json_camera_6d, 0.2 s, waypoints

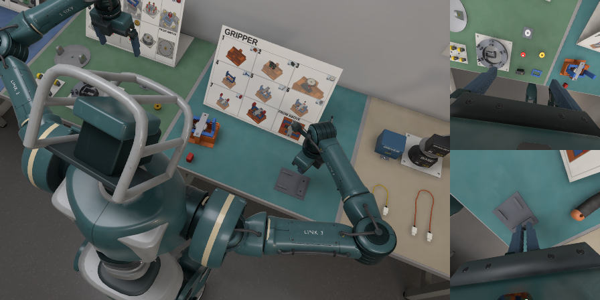R 252 59 1074, -4 49 87, 71 -60 37, 8. L -325 -321 1030, -5 49 87, 92 36 -15, 110. Base. Camera 1040, 4 -48 -87
{"right": {"position": [0.252, 0.059, 1.074], "rotation": [-0.702, -0.632, 0.329, 0.711, -0.598, 0.369], "gripper": 0.008}, "left": {"position": [-0.325, -0.321, 1.030], "rotation": [0.390, -0.793, 0.469, 0.920, 0.361, -0.154], "gripper": 0.110}, "base": [0.000, 0.000, 0.000]}

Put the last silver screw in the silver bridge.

{"right": {"position": [0.212, 0.027, 1.089], "rotation": [-0.916, -0.365, 0.165, 0.398, -0.791, 0.464], "gripper": 0.000}, "left": {"position": [-0.323, -0.321, 1.030], "rotation": [0.399, -0.793, 0.460, 0.916, 0.368, -0.159], "gripper": 0.110}, "base": [0.000, 0.001, -0.001]}
